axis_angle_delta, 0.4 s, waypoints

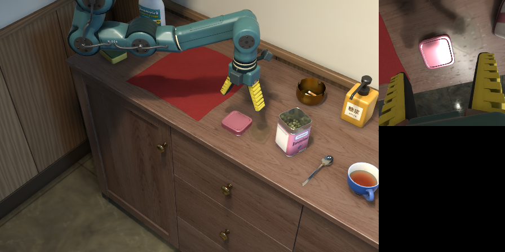R 189 -352 104, 0 0 -100, 1 -100 0, 92. Base. Camera -734 -974 1082, 53 48 -70, 65 -76 -2

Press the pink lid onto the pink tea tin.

position: -0.3 0.9 -6.5; rotation: 0.01 -1.00 0.06 0.1
base: 0.0 0.0 0.0
